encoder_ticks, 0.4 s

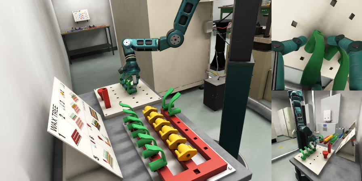R joints -19 17 78 37 -104 67, 433 195 918, 13 6 -99, 71 -70 5, 48, tips 0 -32 153, 28 16 152, -28 16 153. Torso joints 843. Base. Camera -58 1035 1369, 43 -78 -44, -90 -43 -13
1829,2238,2940,2474,862,2811,48,0,-32,153,28,16,152,-28,16,153,843,0,0,2048

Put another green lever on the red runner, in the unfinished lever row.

1827,2242,2895,2466,893,2789,48,0,-32,153,28,16,152,-28,16,153,843,0,0,2048
